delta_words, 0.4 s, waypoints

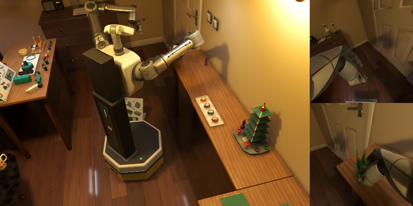R 99 1190 1874, -32 87 39, 78 0 63, 5, tips 16 36 133, 18 67 135, 7 48 68, -11 46 61. L -193 993 2005, 26 97 4, 16 0 -99, 18, tips 15 -27 134, 17 -75 135, 7 -47 80, -11 -43 71. Base. Camera 1995, -5 68 73, 100 8 0

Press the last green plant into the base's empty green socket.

R right 5 up 30 near 11 cw 2 close 5t505537482i506464481m500500500r500500500 L right 0 close 1t500501499i500500500m499500500r500500500 B500500500
